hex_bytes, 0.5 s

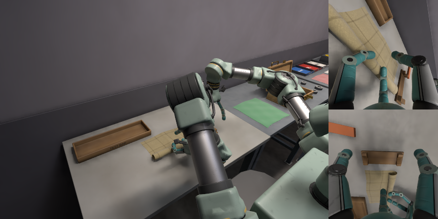R 233 525 761, 0 100 0, 10 0 -99, 142, tips 0 -83 146, 71 41 147, -71 41 146. L 79 569 612, -48 46 75, -24 -89 39, 44, tips 0 30 146, 26 -14 146, -26 -14 146. Base. Camera 618, 1 55 83, 100 -2 0

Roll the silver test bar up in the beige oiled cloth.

8008008008008008000008008008008008008008008008008018508D3800800800AE280080080080A7F38037FE7F47FC800800800
